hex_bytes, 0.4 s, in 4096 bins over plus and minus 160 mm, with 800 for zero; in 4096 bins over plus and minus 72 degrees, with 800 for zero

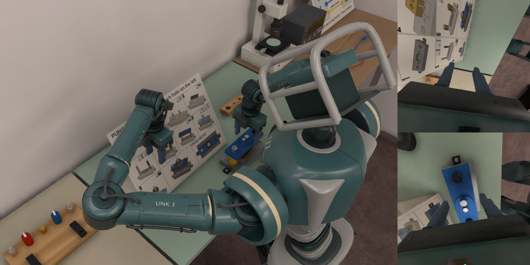R 181 962 933, 0 100 -1, 74 0 -67, 72. L -121 834 730, 0 100 1, 74 1 -67, 44. Base. Camera 1066, 1 71 70, 100 -1 0

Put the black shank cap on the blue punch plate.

9F169B6657FF8015FC57880080080080080080099D800800800
